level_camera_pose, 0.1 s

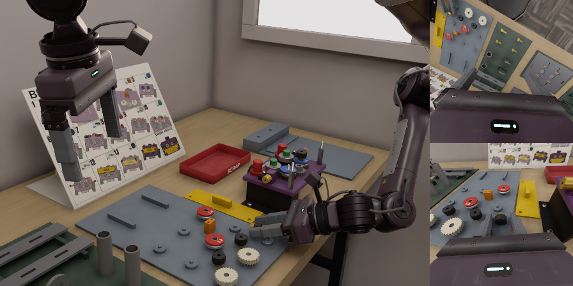R 112 525 816, -87 38 31, 34 0 94, 41. L -154 238 549, 11 99 9, -22 11 -97, 110. Base. Camera 541, 1 38 93, 100 -3 0
R528631454413538531534500594041 L461559387511599509478511403110 B500500500

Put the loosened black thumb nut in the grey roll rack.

R528631454413538531534500594020
